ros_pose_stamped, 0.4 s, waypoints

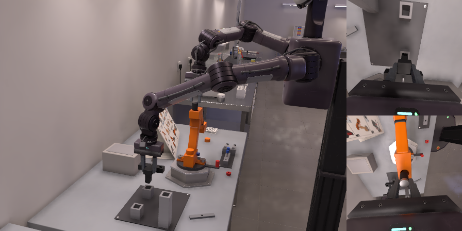R 509 104 1173, -2 25 -97, -100 -9 0, 26. L 605 387 931, 1 -5 -100, 100 9 0, 35. Base. Camera 98 1473 1525, 34 -90 -29, -93 -36 4
right_pose: {position: {x: 0.5094, y: 0.1043, z: 1.1728}, orientation: {x: -0.733, y: 0.668, z: 0.096, w: 0.087}}
right_gripper: {position: 0.0255}
left_pose: {position: {x: 0.6046, y: 0.3873, z: 0.9312}, orientation: {x: 0.674, y: 0.738, z: -0.017, w: 0.021}}
left_gripper: {position: 0.0352}
base: {forward: 0.0000, left: 0.0000, turn_left: 0.000}

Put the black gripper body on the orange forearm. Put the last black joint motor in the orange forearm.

right_pose: {position: {x: 0.5088, y: 0.1012, z: 1.1730}, orientation: {x: -0.732, y: 0.668, z: 0.096, w: 0.087}}
right_gripper: {position: 0.0004}
left_pose: {position: {x: 0.6055, y: 0.3855, z: 0.9316}, orientation: {x: 0.674, y: 0.738, z: -0.017, w: 0.021}}
left_gripper: {position: 0.0000}
base: {forward: 0.0001, left: 0.0000, turn_left: 0.000}
